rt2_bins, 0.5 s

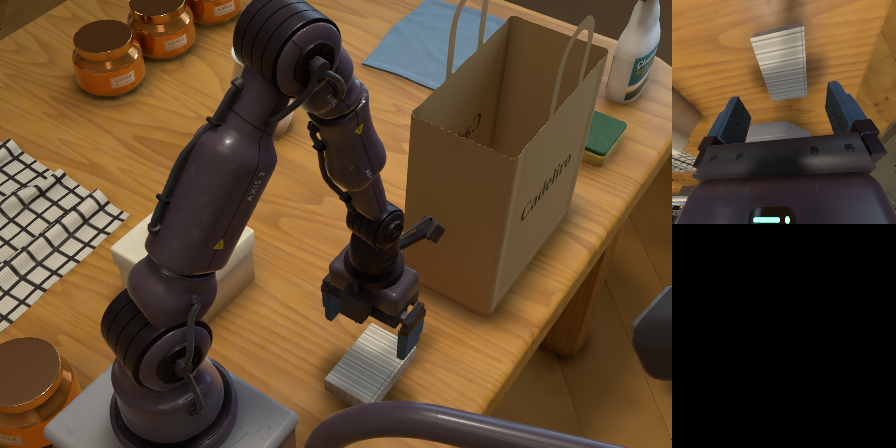R 263 -70 866, 0 0 -100, 1 -100 0, 94. Camera -325 -442 1760, 56 41 -72, 58 -81 -1

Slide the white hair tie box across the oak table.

1 128 128 128 128 128 128 0
